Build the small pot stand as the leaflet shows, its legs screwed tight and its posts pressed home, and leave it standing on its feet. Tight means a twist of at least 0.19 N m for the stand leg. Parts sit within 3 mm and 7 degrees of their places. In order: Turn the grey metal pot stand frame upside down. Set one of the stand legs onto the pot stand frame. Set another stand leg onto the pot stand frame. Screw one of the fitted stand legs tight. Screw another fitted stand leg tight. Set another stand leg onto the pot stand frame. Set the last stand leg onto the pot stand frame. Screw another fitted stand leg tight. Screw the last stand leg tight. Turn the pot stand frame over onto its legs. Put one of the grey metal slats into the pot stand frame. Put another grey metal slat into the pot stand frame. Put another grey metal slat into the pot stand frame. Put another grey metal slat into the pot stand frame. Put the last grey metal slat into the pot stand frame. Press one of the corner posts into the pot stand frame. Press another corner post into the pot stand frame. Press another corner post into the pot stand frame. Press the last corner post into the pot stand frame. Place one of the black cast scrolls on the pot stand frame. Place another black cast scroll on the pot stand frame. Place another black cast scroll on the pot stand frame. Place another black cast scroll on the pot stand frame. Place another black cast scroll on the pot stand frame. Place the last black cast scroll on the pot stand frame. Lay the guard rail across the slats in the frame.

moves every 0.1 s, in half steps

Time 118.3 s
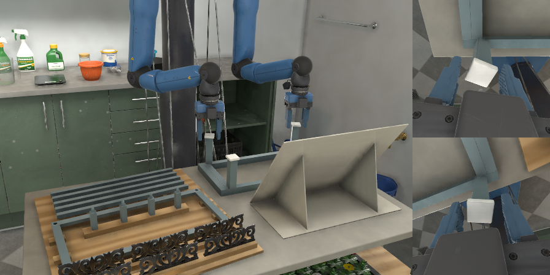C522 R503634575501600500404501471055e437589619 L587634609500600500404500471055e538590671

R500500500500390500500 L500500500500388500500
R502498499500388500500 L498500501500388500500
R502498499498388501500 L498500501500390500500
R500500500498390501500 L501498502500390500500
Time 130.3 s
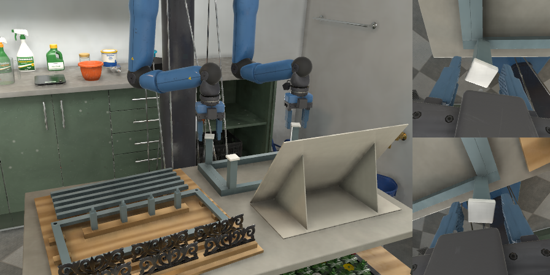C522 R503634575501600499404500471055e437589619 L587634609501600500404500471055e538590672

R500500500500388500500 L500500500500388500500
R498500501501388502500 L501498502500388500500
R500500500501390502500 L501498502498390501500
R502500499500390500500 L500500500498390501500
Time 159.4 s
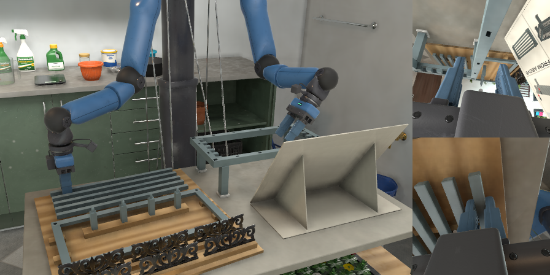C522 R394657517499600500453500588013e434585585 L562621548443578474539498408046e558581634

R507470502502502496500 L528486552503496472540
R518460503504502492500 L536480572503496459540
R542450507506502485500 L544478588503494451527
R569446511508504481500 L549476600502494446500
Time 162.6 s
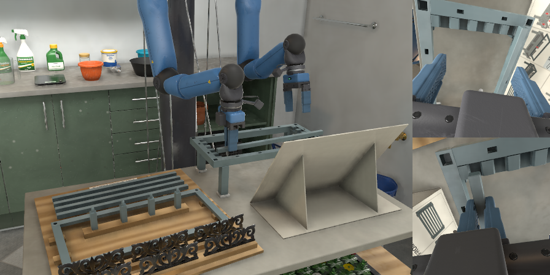C522 R520627538503600501462500593013e465587594 L581611586510597476537474411094e543590663

R496500501
R496502501502498496500
R497506500
R499510498
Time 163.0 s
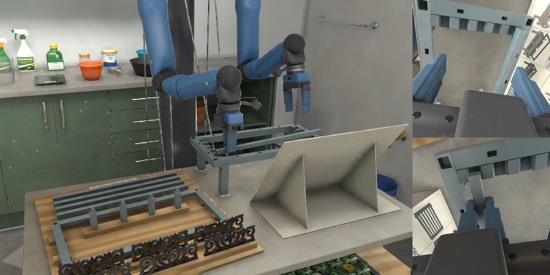C522 R519629538505600502461500592013e464588595 L581611586510597476537474411094e543590663

R499512498
R499510498
R499508498
R499504498
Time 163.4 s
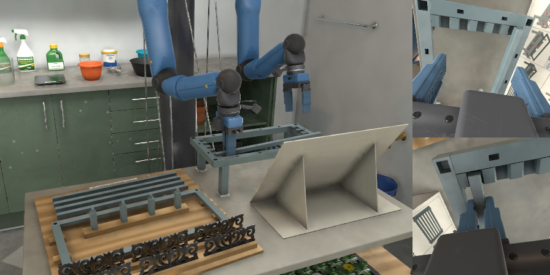C522 R519631538505600502461500592013e463588595 L581611586510597476537474411094e543590663

R497502500
R497502500498500501500
R499502498
R500502500498500501500
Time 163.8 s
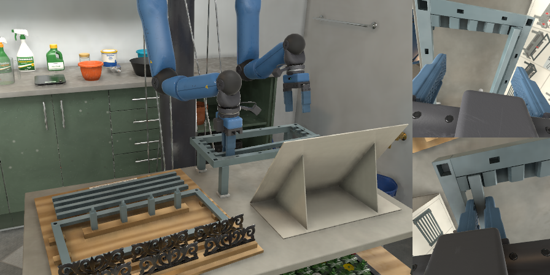C522 R518632538503600501462500592013e463588595 L581611586510597476537474411094e543590663

R501500502498500501500
R501502502
R501502502501498502500
R500500500
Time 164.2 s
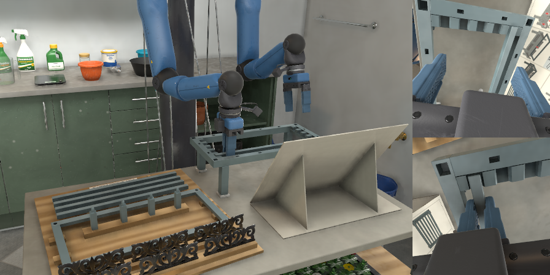C522 R518633538501600501461500592013e464588595 L581611586510597476537474411094e543590663

hold
hold
R501500502500500500514
R500498500500500500506
R500498500
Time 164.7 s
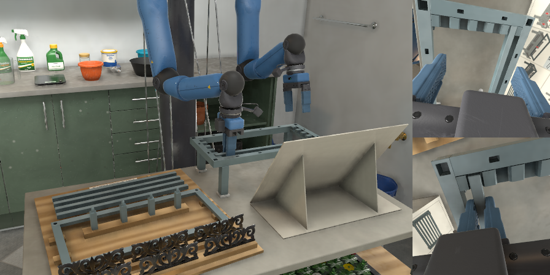C522 R518633538500600501461499592013e464588595 L581611586510597476537474411094e543590663

hold
hold
R498496501499498498500
R498484501
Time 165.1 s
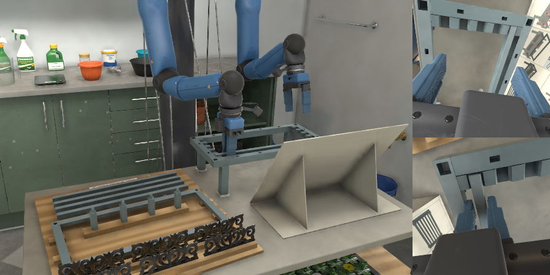C522 R518632538501600500461500592019e464588595 L581611586510597476537474411094e543590663

R499470498499500498500
R486462493
R467462485500500500505
R438478476
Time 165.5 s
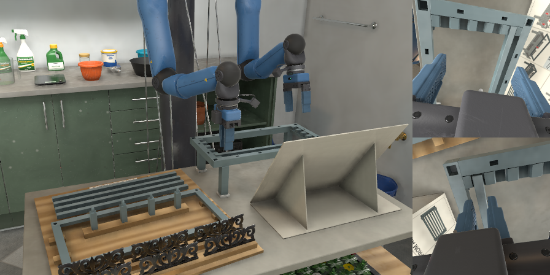C522 R515625536501600499461501592019e463588594 L581611586510597476537474411094e543590663

R412498469501500502500
R392512467504500502500
R384518469504498502500
R379522470503498503500
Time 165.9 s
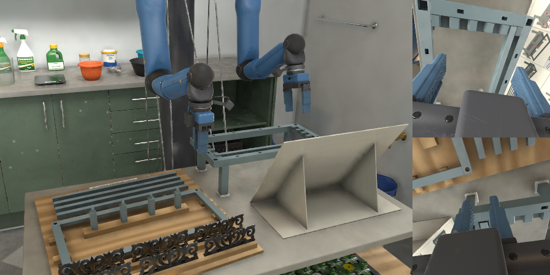C522 R493626529501600502460499592024e457589596 L581611586510597476537474411094e543590663

R381524471503498503500
R383526474504498502500
R386528475
R386530475501498502500
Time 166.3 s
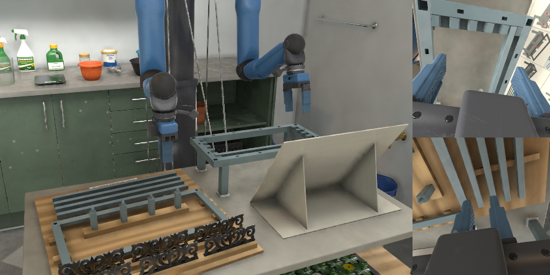C522 R467632523501600504459496591024e452589597 L581611586510597476537474411094e543590663

R387532476
R387530476500498500500
R387530476
R384530479497498500500
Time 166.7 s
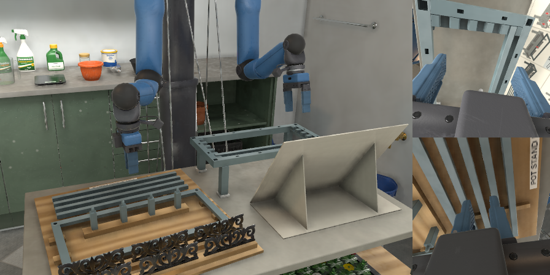C522 R442639517502600505458496591024e448589594 L581611586510597476537474411094e543590663

R383528480496496501500
R381528481497496503500
R380526480497496503500
R387524479494496502500
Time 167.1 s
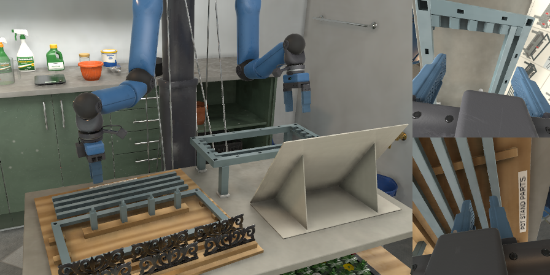C522 R415645513502600503455498589024e441587587 L581611586510597476537474411094e543590663

R399520482495496504500
R425514487
R453508490497498503500
R478502495
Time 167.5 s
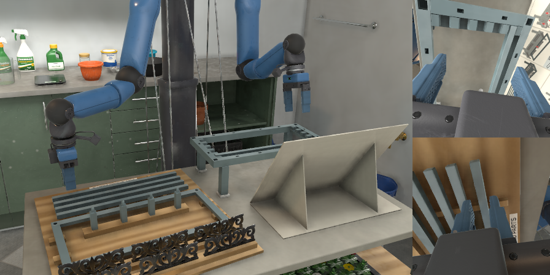C522 R398649510501600500453500588024e434584581 L581611586510597476537474411094e543590663

hold
hold
hold
R502510499
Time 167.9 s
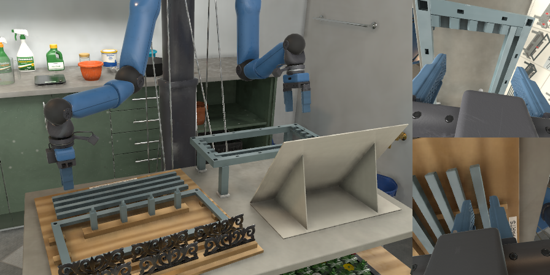C522 R398648510500600500453500588024e434584581 L581611586510597476537474411094e543590663

R500522497
R500532497
R500536500501500502476
R500530500
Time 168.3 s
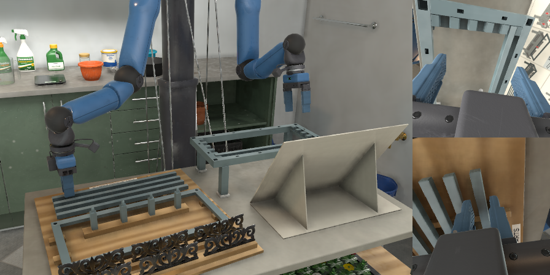C522 R398655510500600500453499588024e433583580 L581611586510597476537474411094e543590663

R500520500
hold
hold
hold
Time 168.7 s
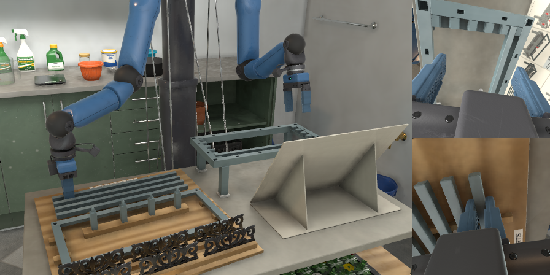C522 R398657510499600500453499588013e433583579 L581611586510597476537474411094e543590663

hold
hold
R500494500
R501484502
R510468502501498494500
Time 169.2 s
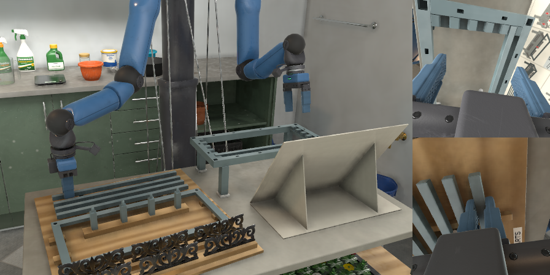C522 R398656510499600500453499588013e434583580 L581611586510597476537474411094e543590663

R524454504504498489500
R551442505507498484500
R578438506506496479500
R597440508506498482500
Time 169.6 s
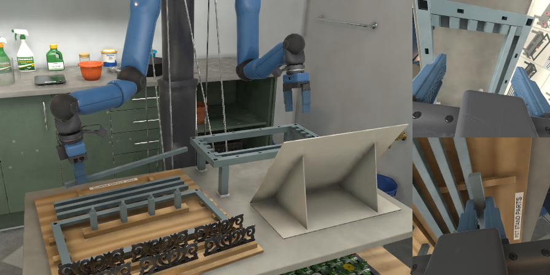C522 R411642511511599504451502587013e436584581 L581611586510597476537474411094e543590663

R608444512507500486500
R615450517505502493500
R619456519503504500500
R621464525500504503500
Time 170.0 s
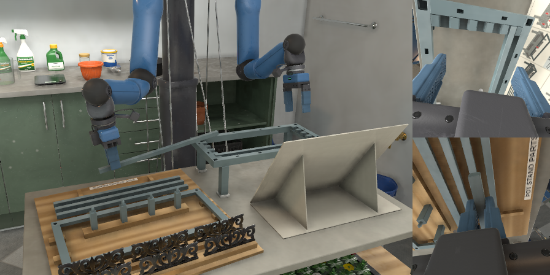C522 R436632514512599505454501589013e444587587 L581611585510597476537474411094e543590663

R619470529498506504500
R616474534497508505500
R617476538495508504500
R619478544494508502500
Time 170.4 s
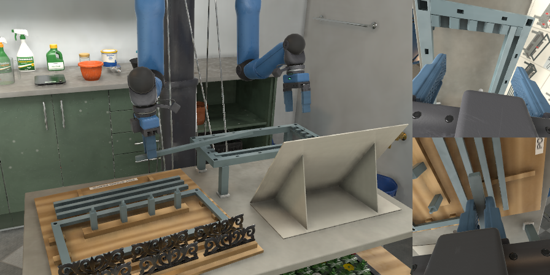C522 R462626522507600501459502591013e450589597 L581611586510597476537474411094e543590663

R621480546494508502500
R621486546496508501500
R618490546497506500500
R616494547
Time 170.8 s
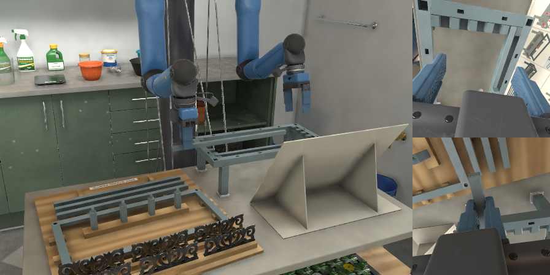C522 R488624532504600496464505593013e453590603 L581611586510597476537474411094e543590663

R615498548
R610502549506498498500
R599508548507496499500
R579510539506496498500
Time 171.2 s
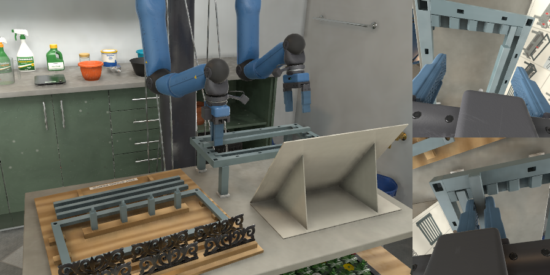C522 R511625543502600499463502593013e458589601 L581611586510597476537474411094e543590663

R554512528506498498500
R527510514
R509508505
R501504502
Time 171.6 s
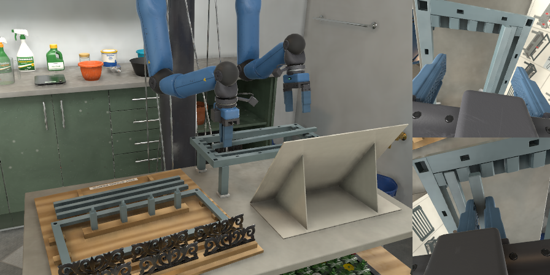C522 R516627545503600501462500593013e460589600 L581611586510597476537474411094e543590663

hold
hold
hold
R501500502500498497500
R501504502
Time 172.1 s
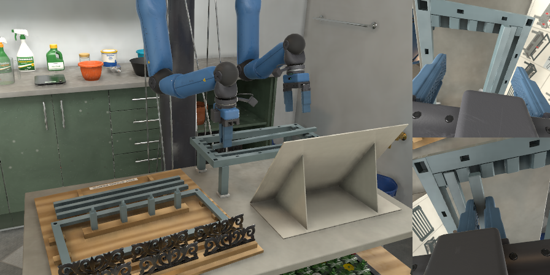C522 R516628546503600501462500592013e460589600 L581611586510597476537474411094e543590663

R500506500
R500508500
R502510499
R502510499
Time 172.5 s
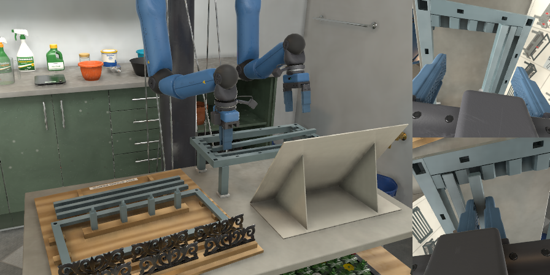C522 R516629545503600501461500592013e459589600 L581611586510597476537474411094e543590663

R500508500
R499508498
R496506498
R496502498
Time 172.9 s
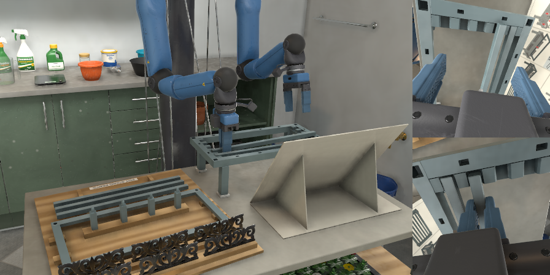C522 R516632545503600501462500592013e459589601 L581611586510597476537474411094e543590663

R497502500500500500500
R500502500498500501500
R502502499498498501500
R500502500498498504500
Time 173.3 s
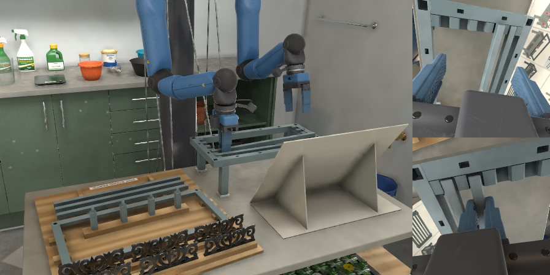C522 R515632545503600501461500592013e459589601 L581611586510597476537474411094e543590663

R500504500
R500504500498500504500 L500500500
hold
hold
R501502502
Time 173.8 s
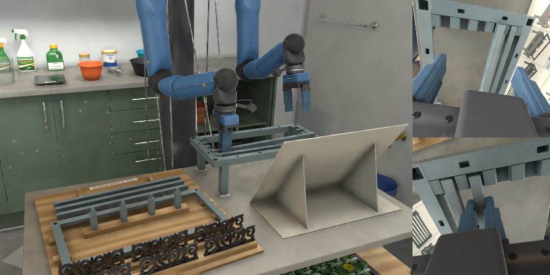C522 R515632545502600500461500592013e459589601 L581611586510597476537474411094e543590663

R501498502
R503492503500500503500
R503486503
R503482503502500499500
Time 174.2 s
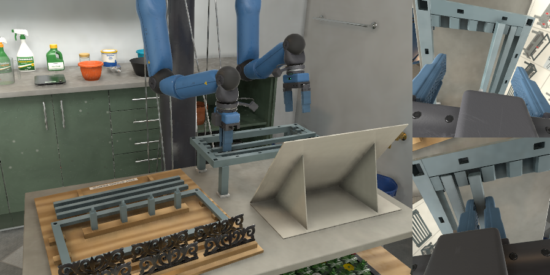C522 R516630546500600500461500592013e460589600 L581611586510597476537474411094e543590663

R503482503
R501486502
R501490502
R501492502
